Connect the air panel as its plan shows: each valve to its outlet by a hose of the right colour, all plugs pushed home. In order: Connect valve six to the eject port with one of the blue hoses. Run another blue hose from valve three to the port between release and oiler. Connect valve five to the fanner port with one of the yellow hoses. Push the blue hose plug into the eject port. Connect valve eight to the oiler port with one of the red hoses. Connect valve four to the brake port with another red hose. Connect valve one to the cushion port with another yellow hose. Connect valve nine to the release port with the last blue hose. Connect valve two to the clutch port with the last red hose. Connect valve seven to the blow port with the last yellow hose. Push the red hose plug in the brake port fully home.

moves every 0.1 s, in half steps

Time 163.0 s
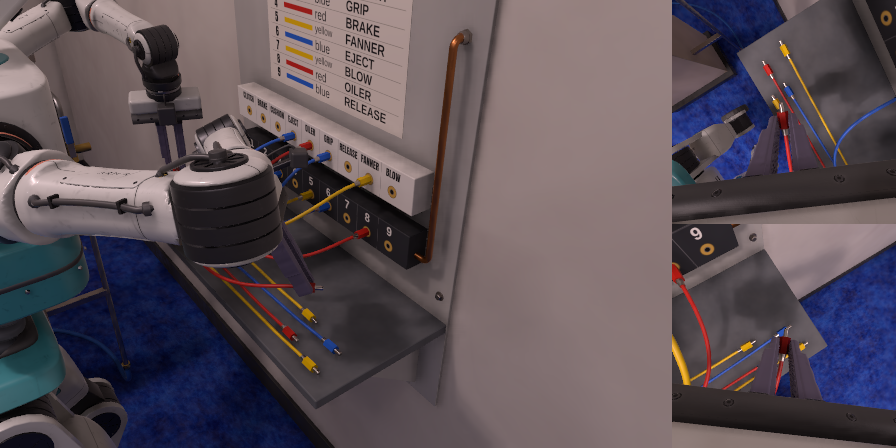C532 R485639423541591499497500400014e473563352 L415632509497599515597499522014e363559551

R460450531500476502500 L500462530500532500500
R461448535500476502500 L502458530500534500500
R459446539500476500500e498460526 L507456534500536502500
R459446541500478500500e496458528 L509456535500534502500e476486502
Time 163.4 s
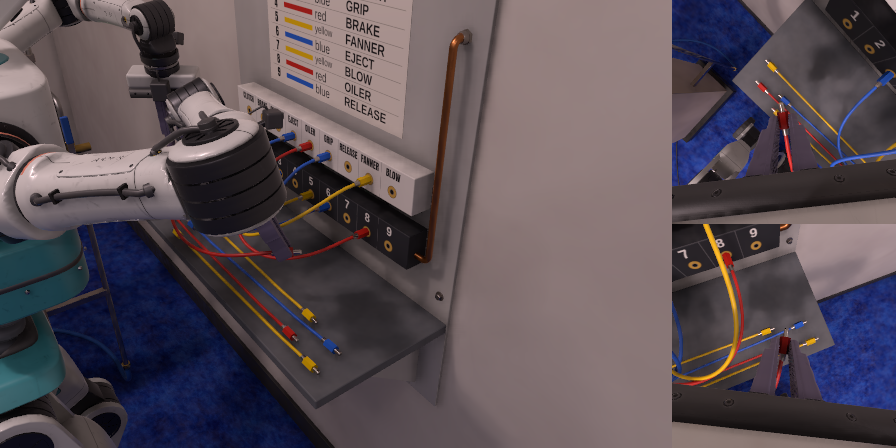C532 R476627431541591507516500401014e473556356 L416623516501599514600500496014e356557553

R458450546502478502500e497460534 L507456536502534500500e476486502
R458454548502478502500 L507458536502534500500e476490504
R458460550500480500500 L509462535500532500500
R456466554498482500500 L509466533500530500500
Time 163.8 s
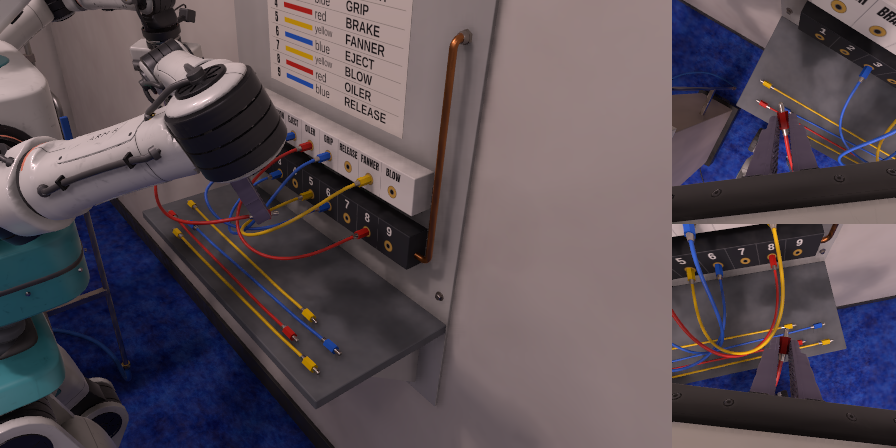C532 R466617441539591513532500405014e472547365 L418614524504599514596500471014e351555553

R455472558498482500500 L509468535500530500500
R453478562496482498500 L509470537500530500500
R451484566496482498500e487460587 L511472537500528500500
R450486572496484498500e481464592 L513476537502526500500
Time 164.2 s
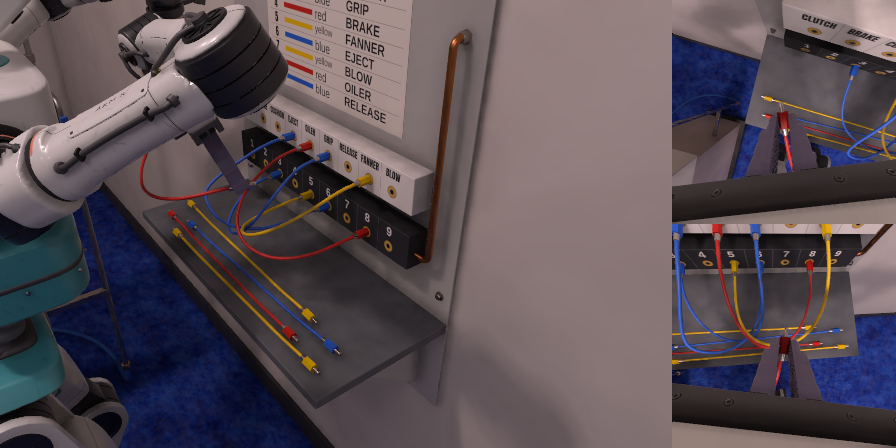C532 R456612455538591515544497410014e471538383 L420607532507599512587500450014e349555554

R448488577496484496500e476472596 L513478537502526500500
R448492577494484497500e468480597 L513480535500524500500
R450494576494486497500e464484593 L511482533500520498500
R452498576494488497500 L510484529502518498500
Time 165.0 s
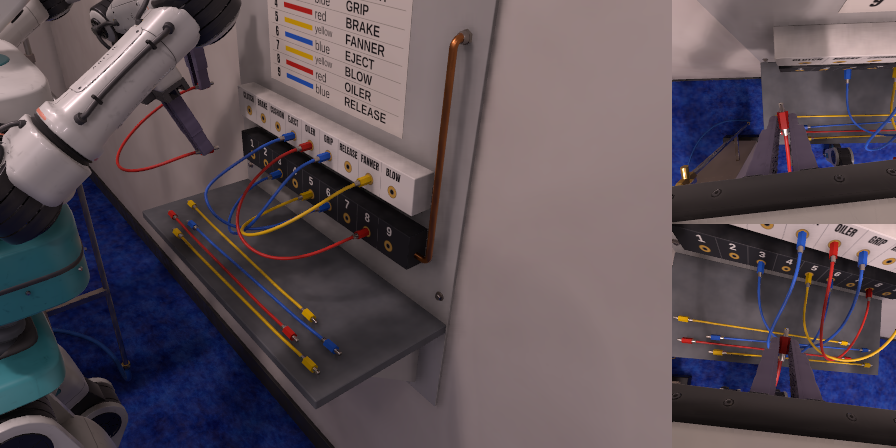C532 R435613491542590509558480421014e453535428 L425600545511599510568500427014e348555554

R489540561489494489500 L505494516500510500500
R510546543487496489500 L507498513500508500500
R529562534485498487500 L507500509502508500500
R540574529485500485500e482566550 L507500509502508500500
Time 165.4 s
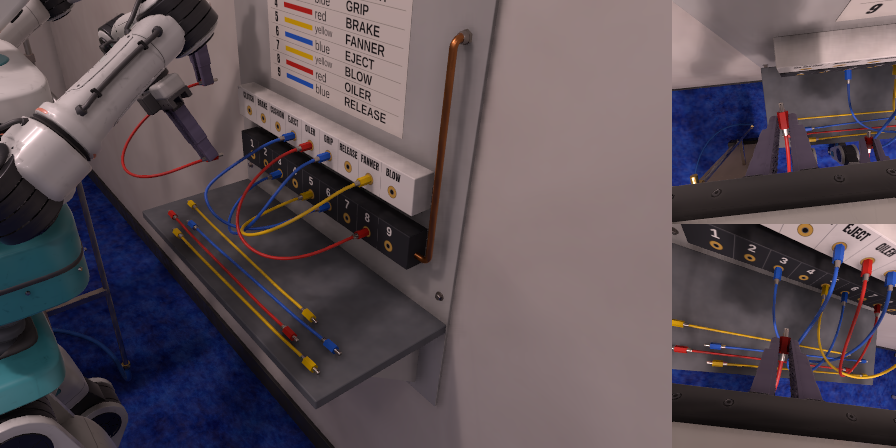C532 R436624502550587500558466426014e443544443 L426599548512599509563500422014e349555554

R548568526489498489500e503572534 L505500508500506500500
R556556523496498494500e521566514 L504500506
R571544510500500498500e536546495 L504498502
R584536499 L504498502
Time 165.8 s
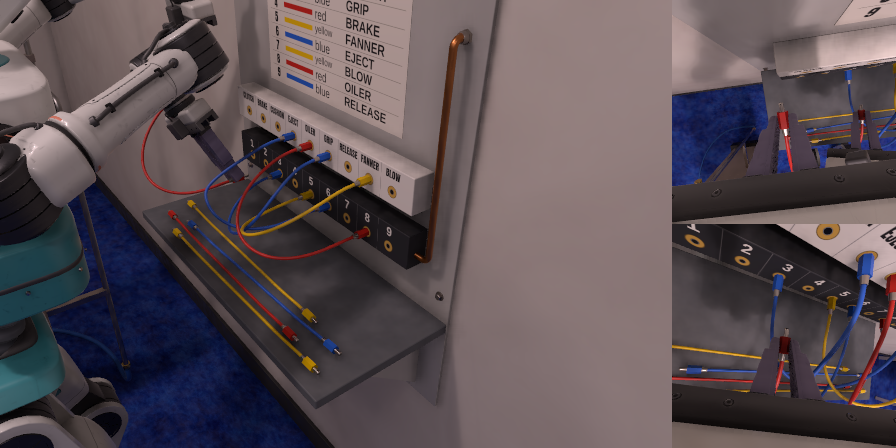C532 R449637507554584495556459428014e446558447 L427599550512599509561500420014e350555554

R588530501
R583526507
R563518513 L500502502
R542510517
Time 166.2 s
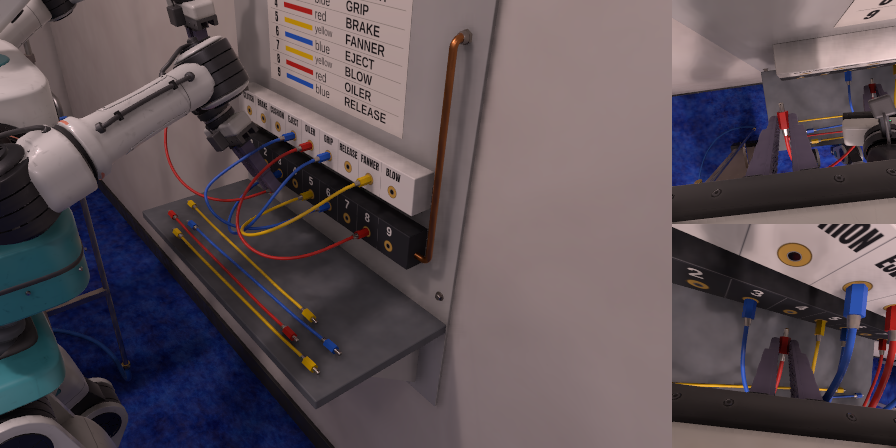C532 R466642508554584495557459428014e453562444 L428599550512599509561500421014e350555554

R521502510
hold
R500498500
hold
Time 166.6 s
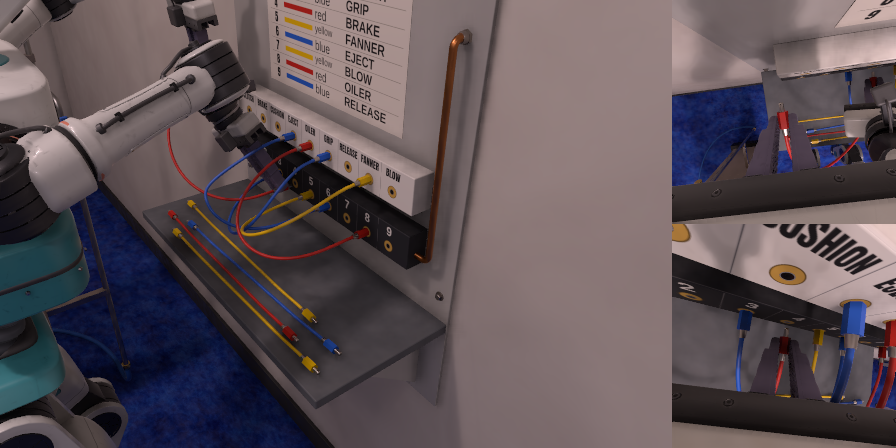C532 R469643509554584496557459428014e453563444 L427599550512599509561500421014e350555554

R500500502
R502500504
R504500506
R507498507
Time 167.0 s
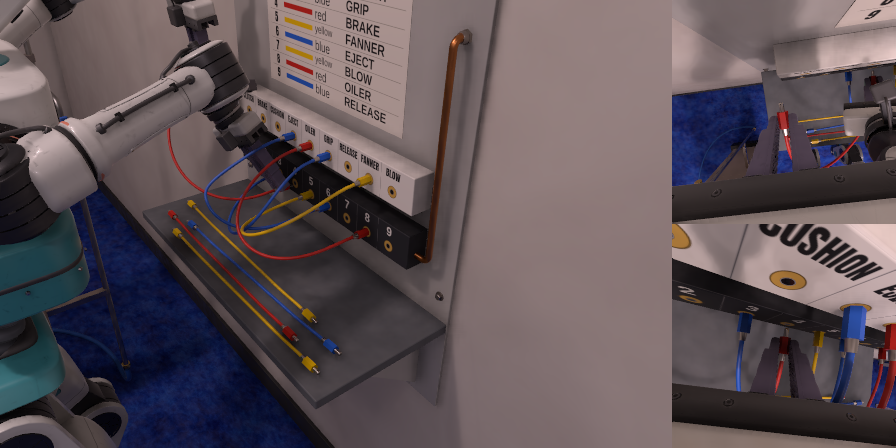C532 R470643510554584495556459428014e452563445 L427599550512599509561500421014e350555554

R504498506
R500500504
R502500504
R504500504
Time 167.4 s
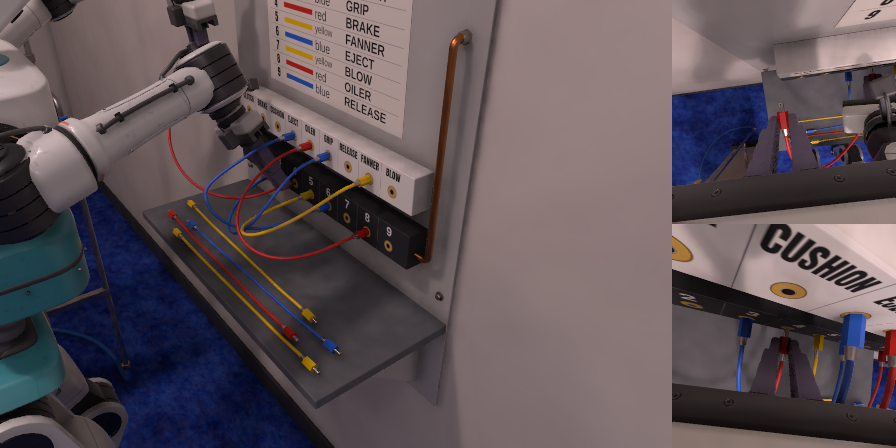C532 R471642511554584495556459428014e452563445 L427599550512599509561500421014e350555554

R504500504
R502500504
hold
hold
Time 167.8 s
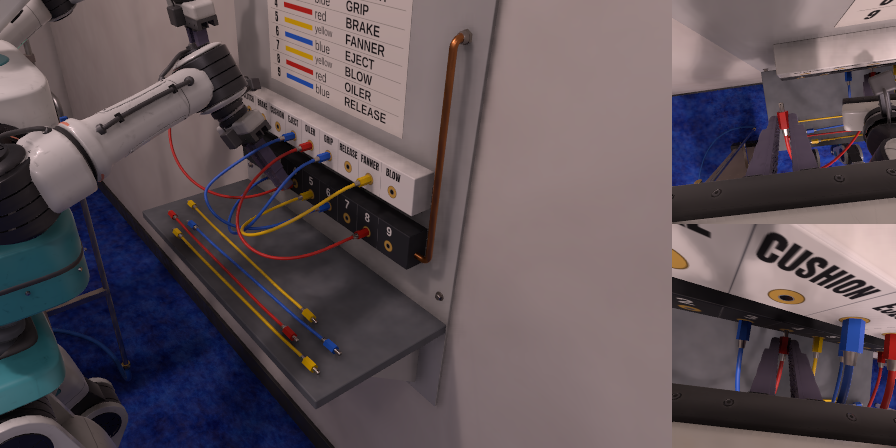C532 R471642511554584495556459428014e452564445 L427599550512599509561500421014e350555554

R502500504
R507500507
R509500509502498498500
R511500511
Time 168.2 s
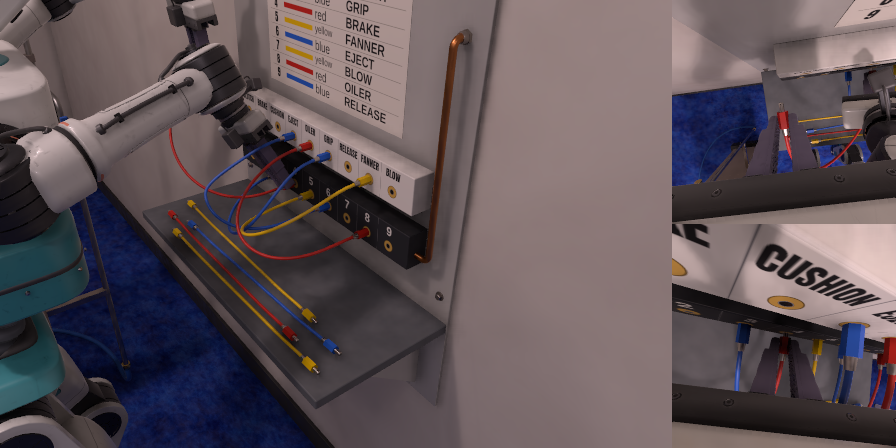C532 R472643512555583495556459428014e451564446 L427599550512599509561500421014e350555554

R511500511
R513500513
R517500515504496498500
R519500516
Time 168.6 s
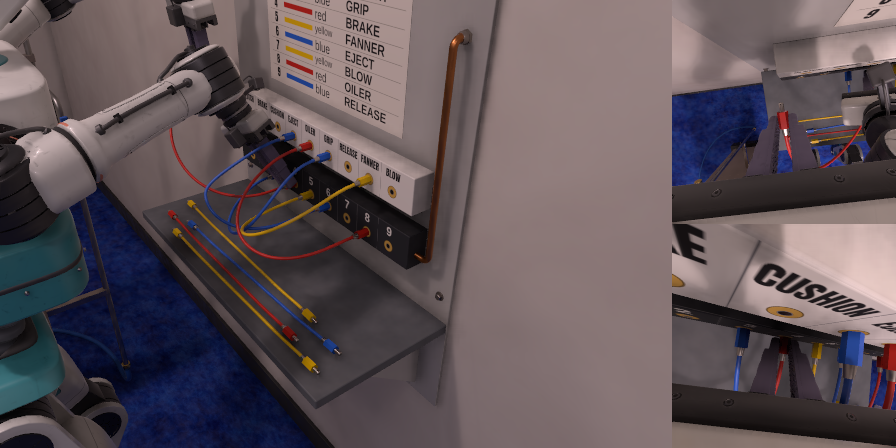C532 R473643513555584495556459428014e451565446 L427599550512599509561500421014e350555554

R517500517
R520500518506498496500
R522500520
R522500520506496496500
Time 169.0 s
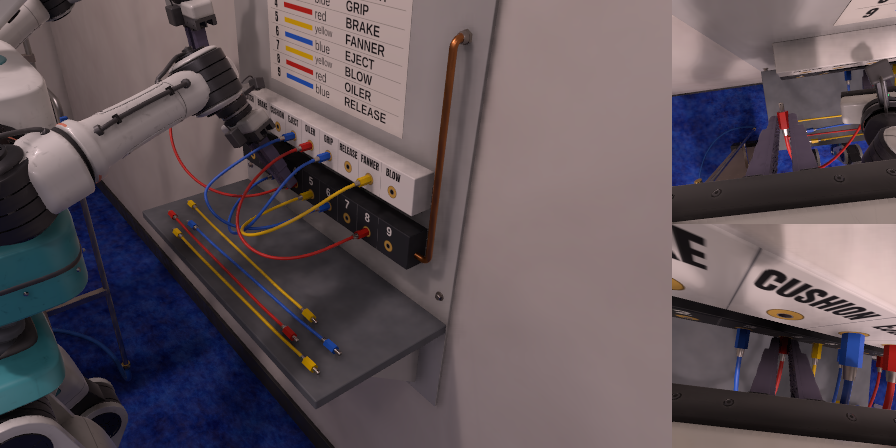C532 R473642513555584494556458428014e450566447 L427598549512599509561500421014e350555554

hold
hold
R517500517
R513500511506496498500
R507500507
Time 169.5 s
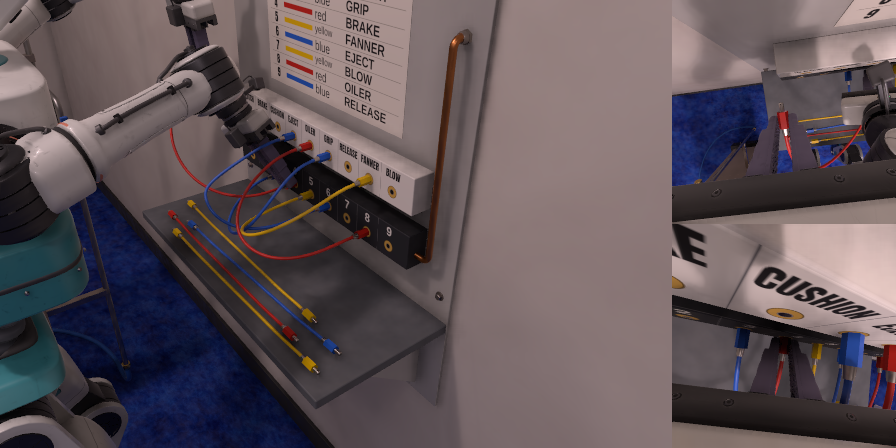C532 R473642513555584495556459428014e451565446 L427599550512599509561500421014e350555554

R502500504504498500500
R496500500502500500500
R492500497500500500500
hold
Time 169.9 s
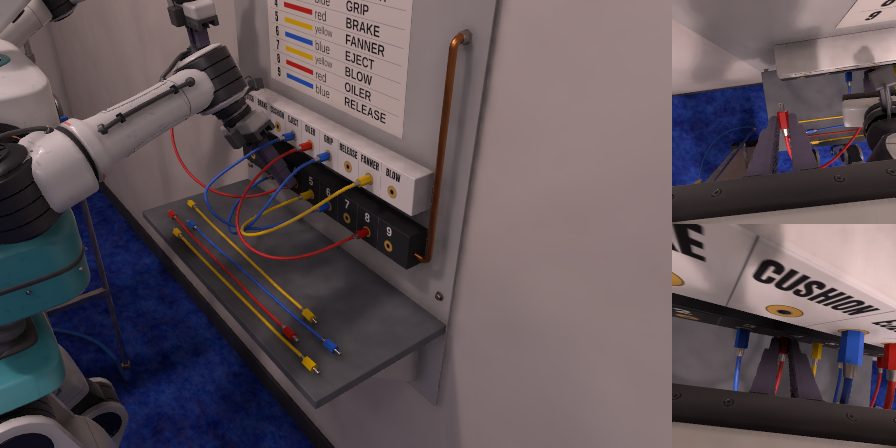C532 R473643513555583496556459428014e451564446 L428599550512599509561500421014e350555554

hold
R492500497
hold
R492500497498500502514
R494500498498500502509
R496500500
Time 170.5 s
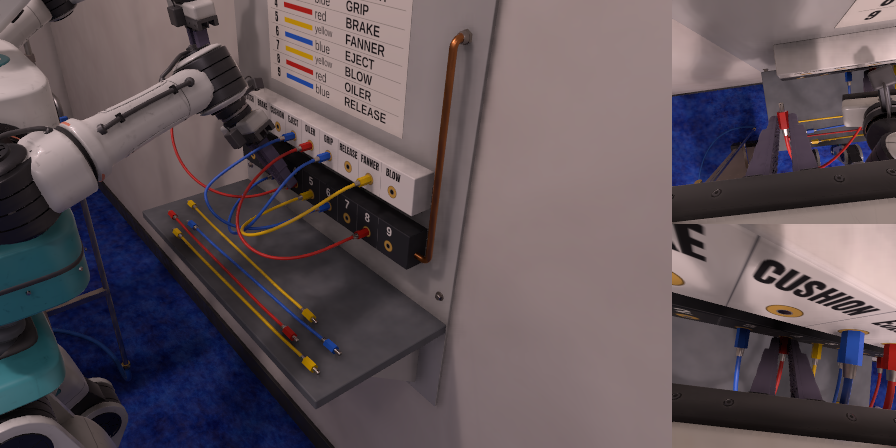C532 R473643513555583496556459428014e451565446 L428599550512599509561500421014e350555554

hold
R496498500500500502500
R490482499504502506500
R480464498511504511500
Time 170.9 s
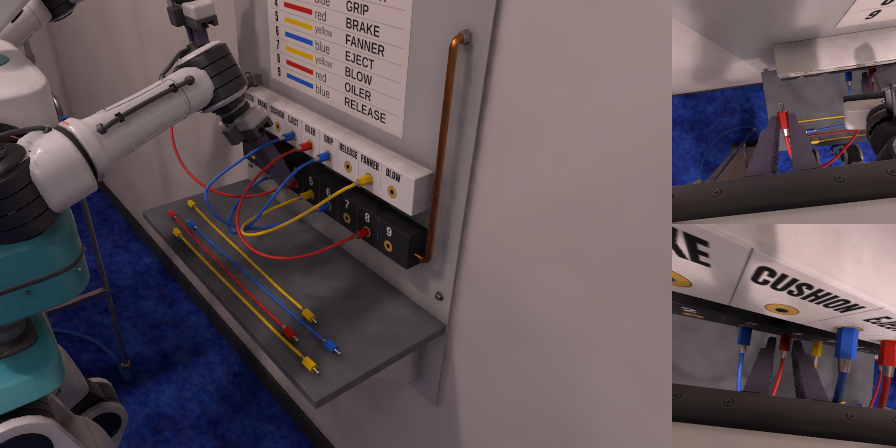C532 R471640513552585497557463427023e452563445 L427599550512599509561500421014e350555554

R464448499517504517500
R450438502520502520500
R446434504518502521503
R448432500516502523496
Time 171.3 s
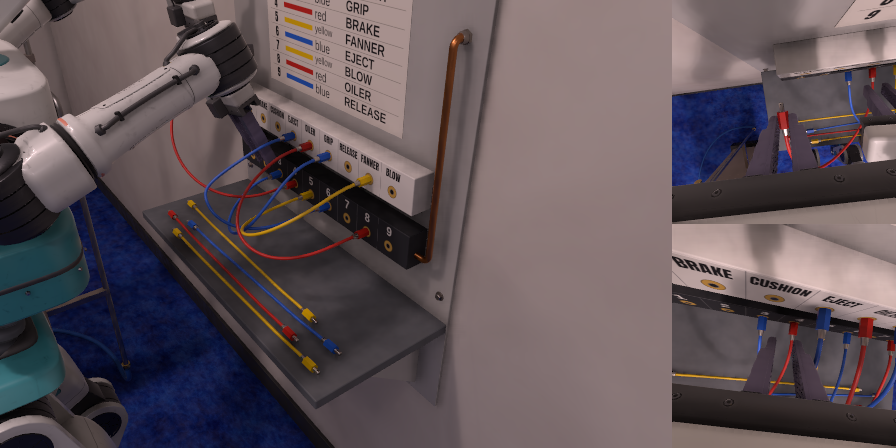C532 R460626513539591509559482422025e457555438 L427599550512599509561500421014e350555554

R459422489514504523500
R472414480510506521491
R482424473506508520500
R491442467501510516489
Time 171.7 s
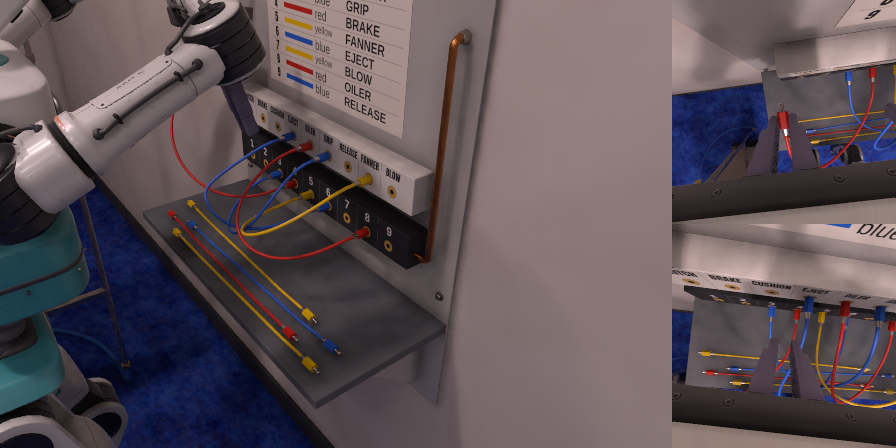C532 R455609509526595515557497418015e461548429 L427599550512599509561500421014e350555554

R506462455497514512500
R521476442495518510500
R536484427497520510500
R545490416497522508497
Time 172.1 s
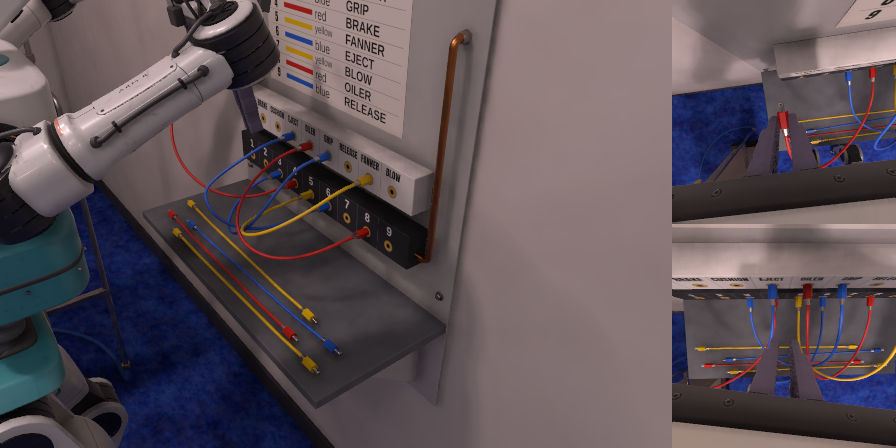C532 R460603494520597510545500411012e467545418 L427599550512599509561500421014e350555554

R549494412497524508507e532496425
R549496414497524508500e528498423 L502500498
R547498418497524506500e522504430 L509504489
R544502422497526506497e519506434 L518512478
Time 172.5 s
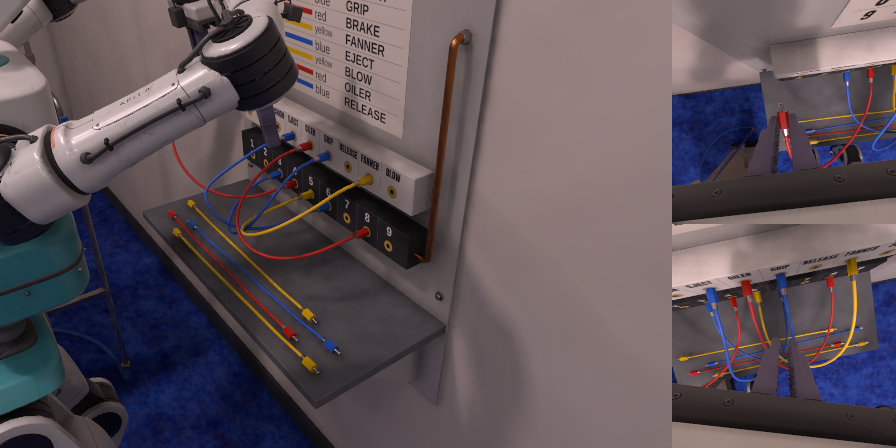C532 R470603475516599506528501404012e473545401 L429600548512599509561500421014e351555554

R544504424496528504506 L528520470
R546506424498530504500 L535526463
R546508424498532504500 L537530461
R544508428498532504500 L539530461
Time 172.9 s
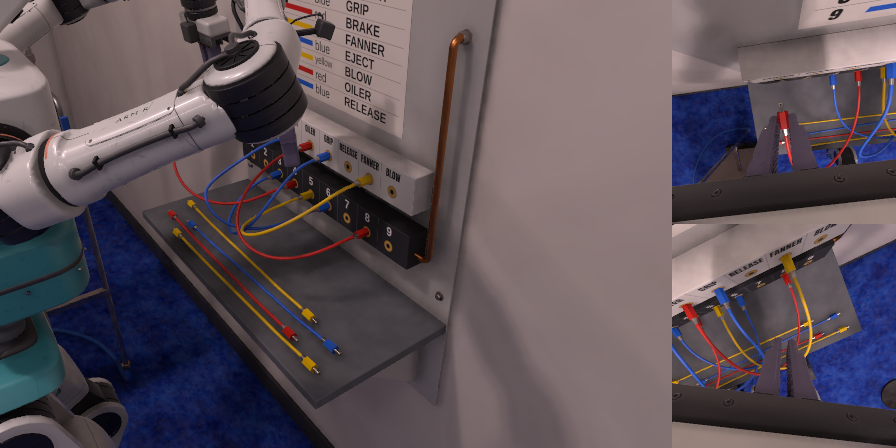C532 R480604458513599501504501400008e476548385 L436606540511599509561500421014e358556552

R541508432498532504500 L539534463
R539510437498532502500 L541540464498502498500
R534510445498532502503 L542538470
R526512454498532502503e497504464 L539532481
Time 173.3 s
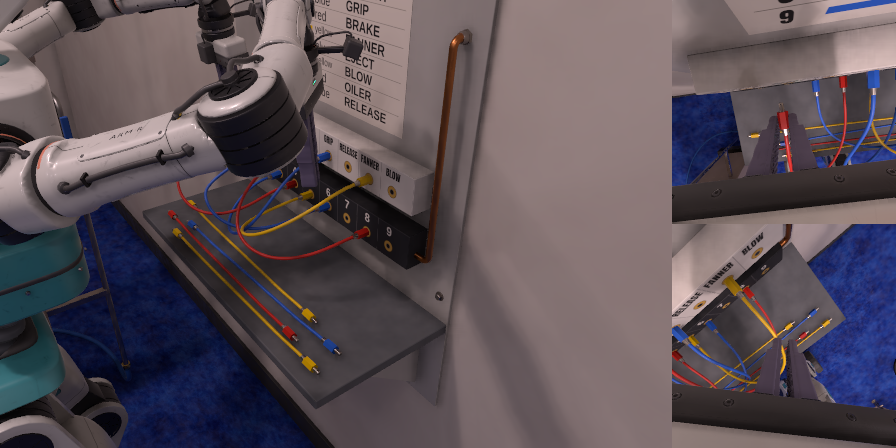C532 R488606445510599498479500402008e476552373 L445614533512599508560499420014e366559549

R525518460500532500503 L534522493
R523524462500532500503 L526512504
R519534464498532500497 L514506505
R517540466498532500500
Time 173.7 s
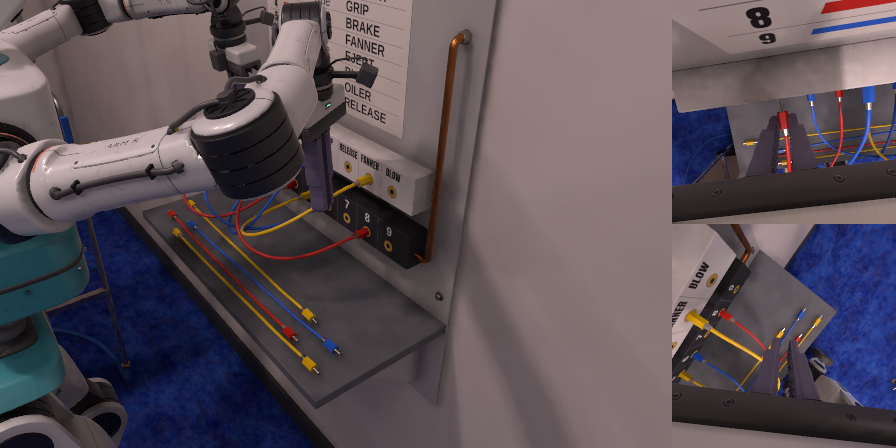C532 R492613436509599495456500410006e476554367 L450616533512599508560499420014e371561547

R515544469500532500500
R512550473500530500500
R508554481500528498500
R505558490500528498500
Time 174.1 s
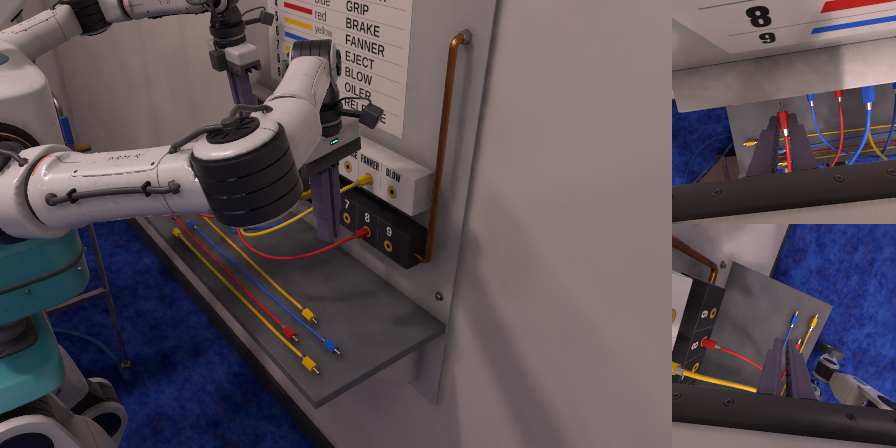C532 R495624431509599493436500423006e476559362 L450616533512599508560499420014e371561547

R500564498500528500500
R495570506500526500500e505516510
R489580511500524500500e507516517 Le500494498
R487586515500520500500
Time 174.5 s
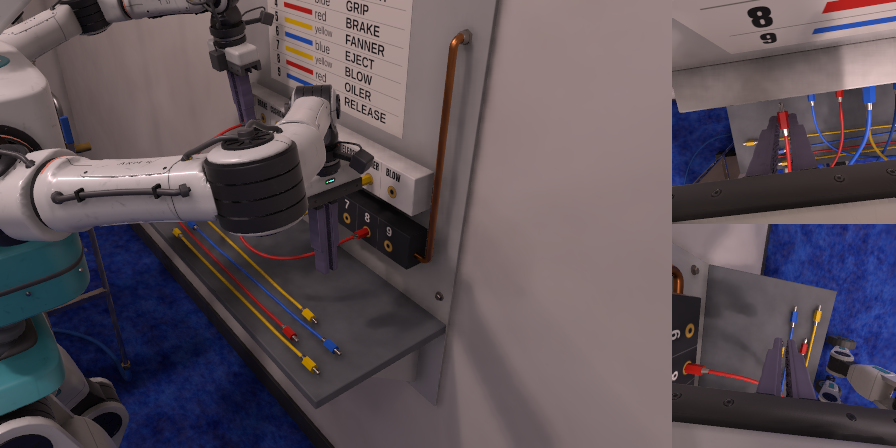C532 R493641433507599491422499437006e478564364 L450616533512599508560499420014e371560547

R491588511502512500500 L500498500
R496584504
R500566500
R500544500
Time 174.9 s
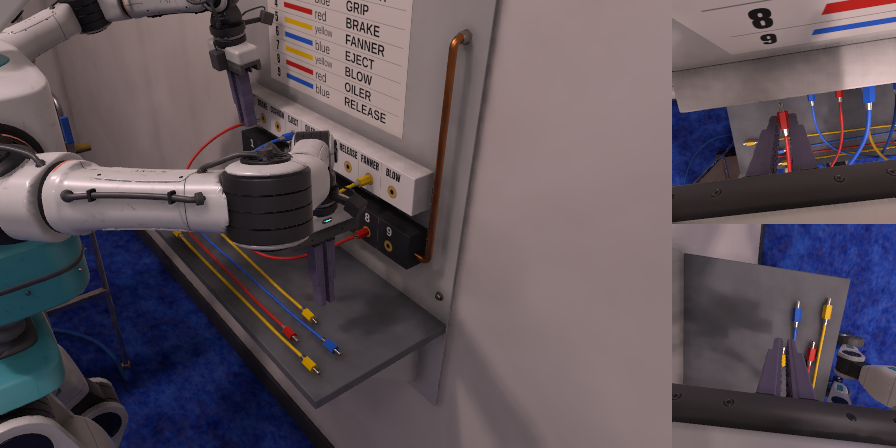C532 R492658434506599491420500440006e479570368 L450616533512599508560499420014e371560547

R500522500
hold
R500500500
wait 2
L504500502
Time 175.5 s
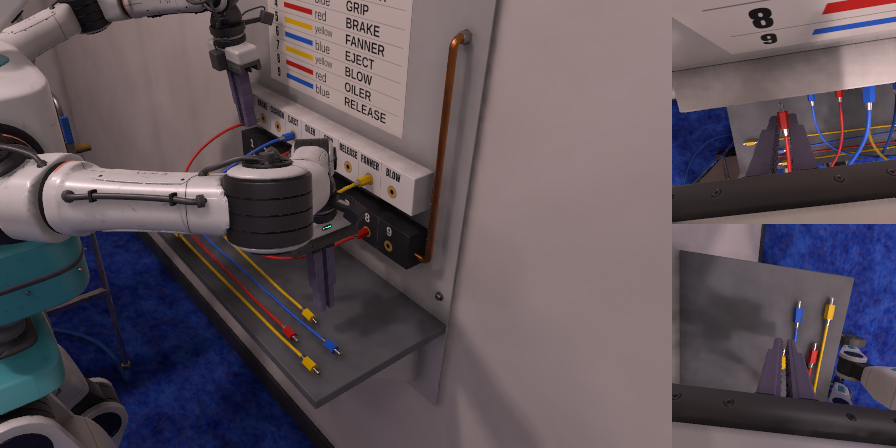C532 R492659434507599492420500440006e480572368 L450616533512599508560499420014e371560547

L508498505
L506498505
L504500504
L502500502
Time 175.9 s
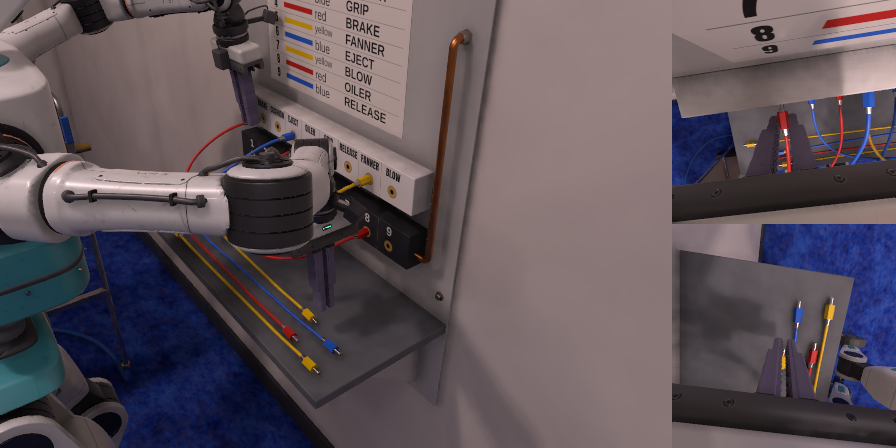C532 R492659434507599492420500440006e480571368 L451616534512599508560499420014e372560546

L502500504
L504500504
L504500504
L504500502
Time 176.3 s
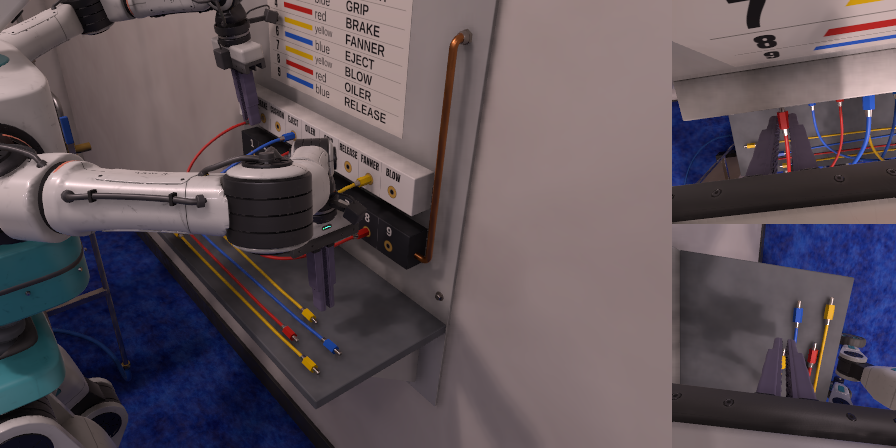C532 R492659434507599492420500440006e480571368 L452616535512599508560499420014e372560546

L500500500
hold
hold
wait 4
L502500500
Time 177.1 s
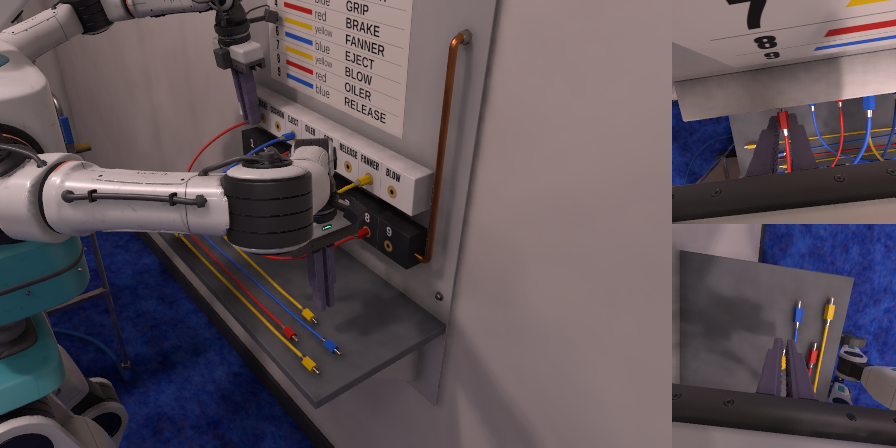C532 R492659434507599492420500440006e480571368 L452616535512599508560499420014e372560546

L504500502
L506502503
hold
L504502502502500500500
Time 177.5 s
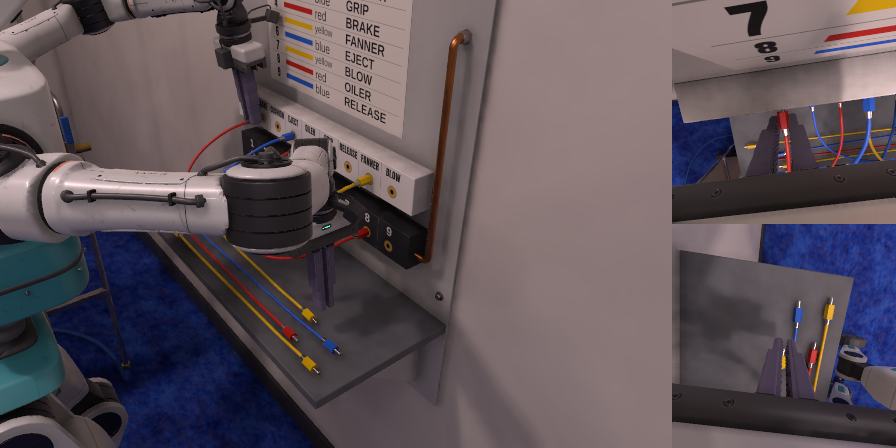C532 R492659434507599492420500440006e480571368 L452616535512599508560499420014e373560545

hold
hold
L504502504
L508502505500500498500
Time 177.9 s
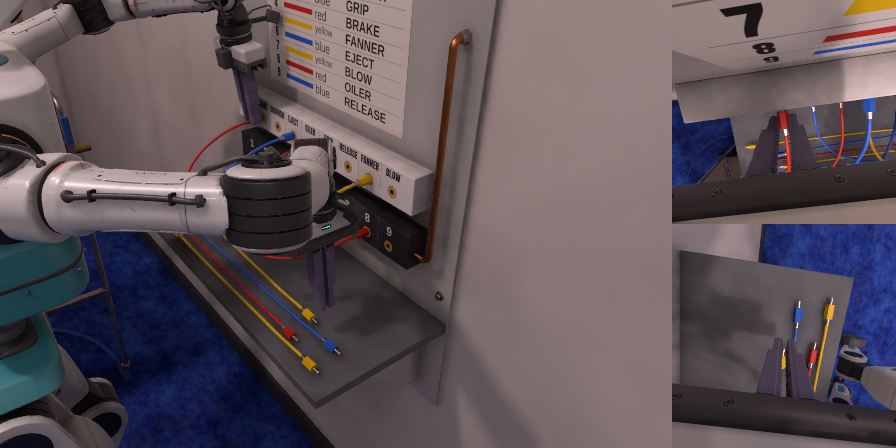C532 R492659434507599492420500440006e480571368 L453616535512599509560500420014e373560545

L511502507
L511500507
L513502509502500498500
L515502511504500496500
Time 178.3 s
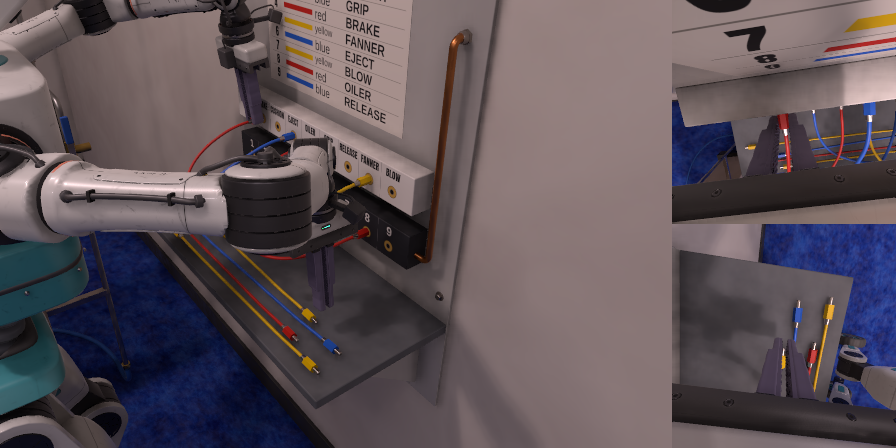C532 R492659434507599492420500440006e480571368 L453616536511599509560500420014e374560544

L517502513
L519500514
L517500513502500494500
L521502514
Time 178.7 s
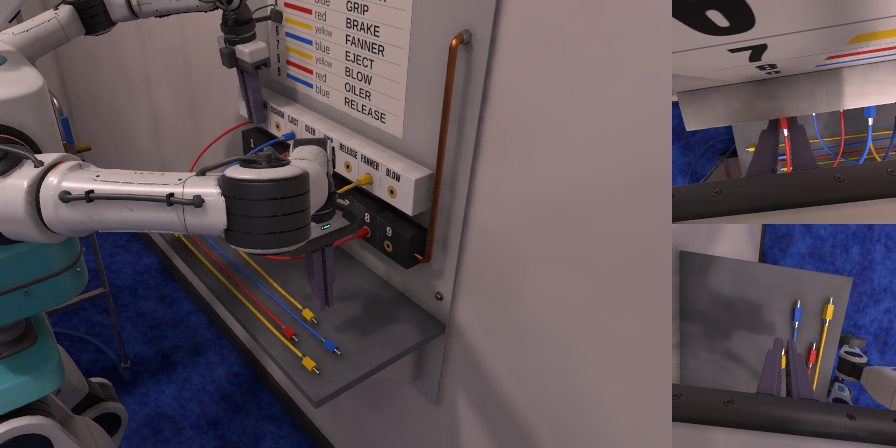C532 R492659433507599492420500440006e480571368 L454616536512599508560500420014e375560544

L521502516
hold
hold
L517500513
L513500509503498494500
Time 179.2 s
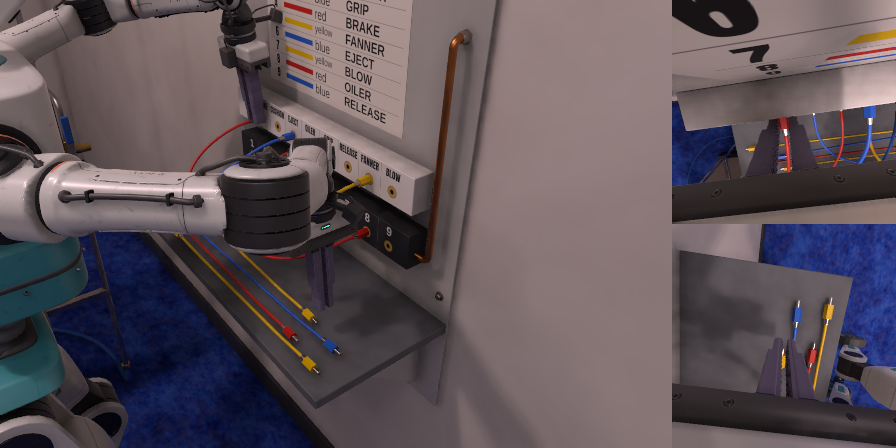C532 R492659433507599492420500440006e480571368 L454616536511599508560500420014e375560544

L508500505
L502500500502500496500
L498500496500500498500
L493500493
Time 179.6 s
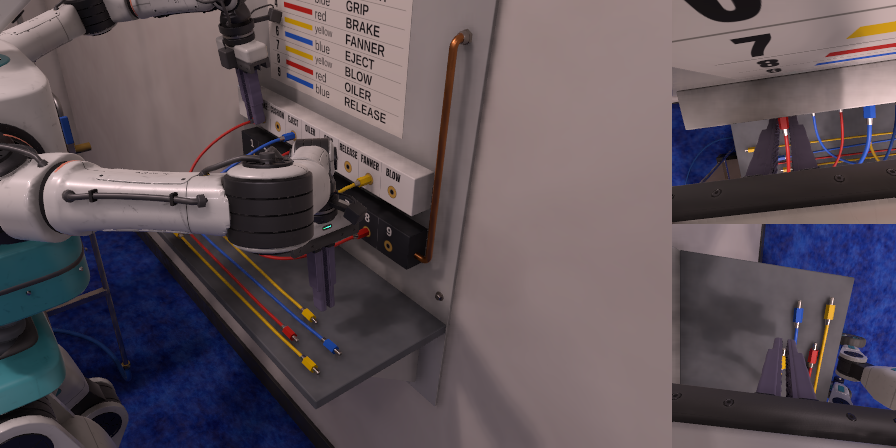C532 R492660434506599492420500440006e480571368 L454616536513599509560499420014e374560545

L491500493498500502500
hold
hold
L496500494498500502514
L498500496
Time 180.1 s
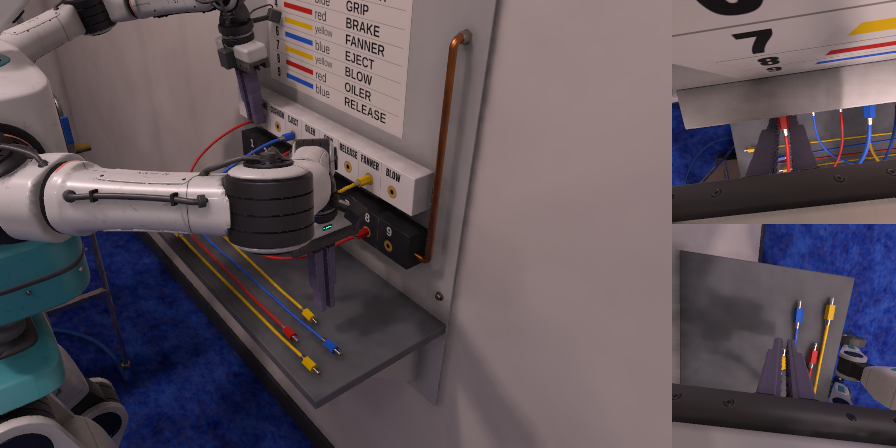C532 R492660434506599492420500440006e480571368 L454616536513599509560499420014e373560545

hold
L498496496
L494476495
L492456495
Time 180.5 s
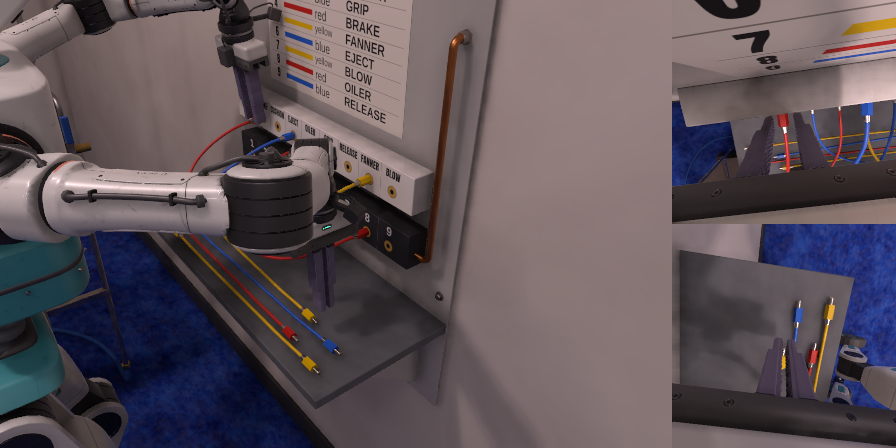C532 R492659434507599492420500440006e480571368 L453614535513599508560499420028e374559545

L487456493
L481466494502496500500
L474482502502488500500
L469494511502480500503
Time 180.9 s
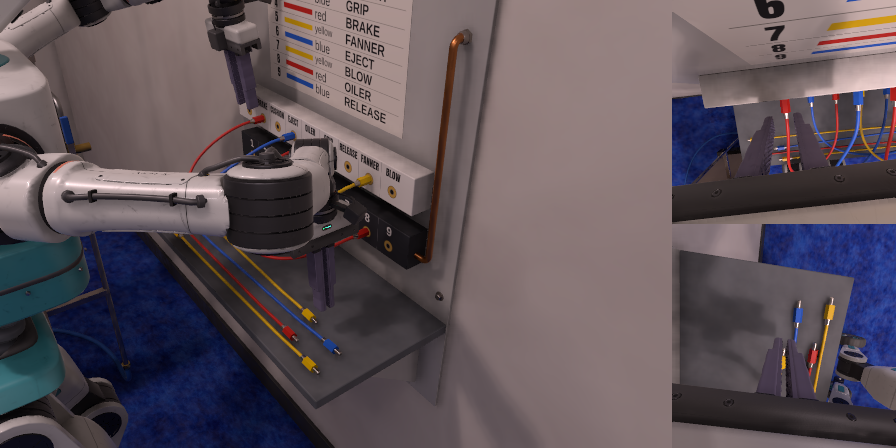C532 R492659434507599492420500440006e480571368 L449606535512599510564500423028e371556545

L461500519502470498500
L458502524502466498500
L458502524502466498500
L461502519504466498496
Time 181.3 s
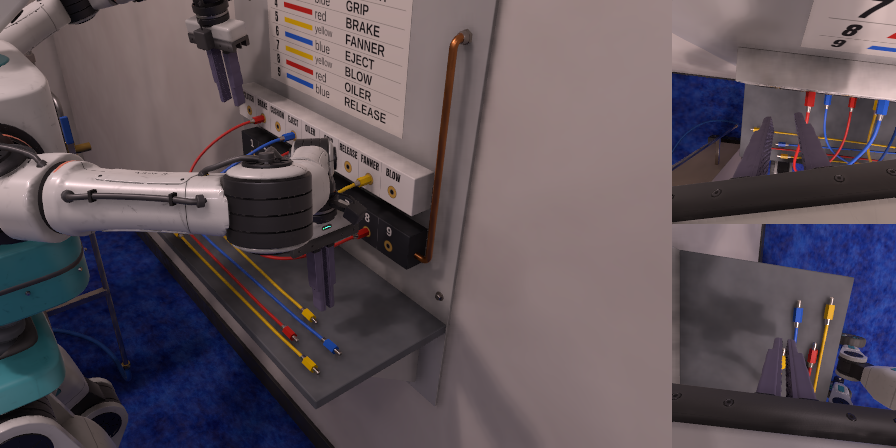C532 R492659434506599492420500440006e480571368 L441606539512598514580499441031e363555549

L467502515504468500500
L469504511504470500500
L471508510504472500500
L471512510504472500500
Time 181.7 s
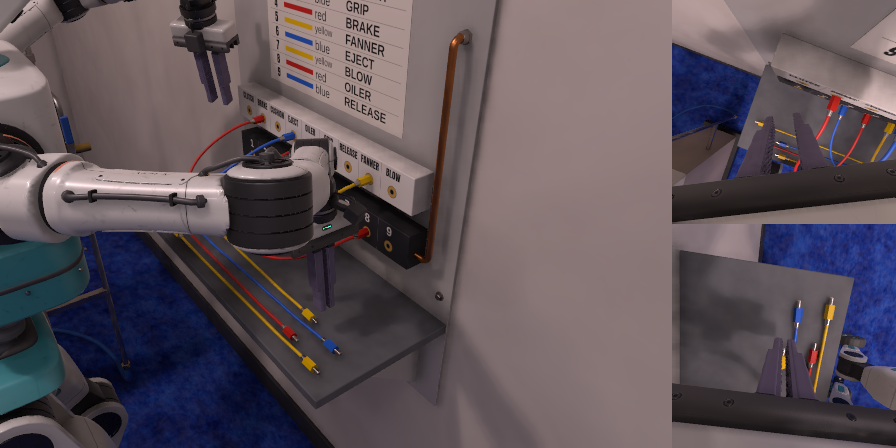C532 R492659434506599492420500440006e480571368 L434607542509598520592500461027e358555551

L473514508504472500500
L473518508506472500500
L473520508506472500500e484498503
L472522506504472500500
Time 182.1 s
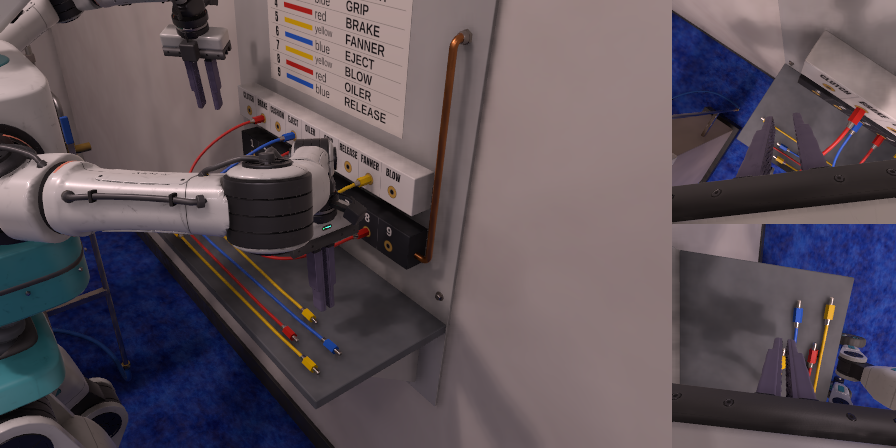C532 R492659434507599492420500440006e480572368 L428611544504597526598500482027e355555552

L474522504504472500500
L476524504506472500500
L478526502506472500500
L478526500504472500500
